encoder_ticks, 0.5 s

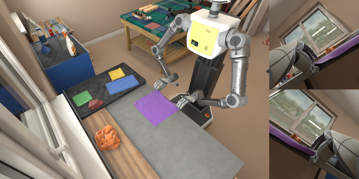R joints 13 34 -87 88 -84 -86 126, 439 -122 9, 87 1 -50, 50 0 87, 31, tips 15 26 134, 25 74 135, 7 74 135, -12 76 131. L joints 24 36 -103 89 -72 -99 130, 437 140 8, 87 0 -50, -50 -1 -87, 30, tips 15 -27 134, 25 -73 135, 6 -72 136, -11 -74 131. Torso joints 796. Base. Camera 1142 609 1061, -37 -59 -72, -81 59 -7
2199,2439,1060,3044,1096,1066,3485,31,15,26,134,25,74,135,7,74,135,-12,76,131,2319,2453,874,3055,1223,919,3529,30,15,-27,134,25,-73,135,6,-72,136,-11,-74,131,796,0,0,2048

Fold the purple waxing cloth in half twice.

2192,2443,1058,3057,1090,1061,3477,17,16,33,134,25,64,136,7,64,135,-12,68,131,2308,2458,888,3065,1210,927,3518,13,16,-34,134,25,-64,135,6,-61,136,-11,-64,131,796,0,0,2048
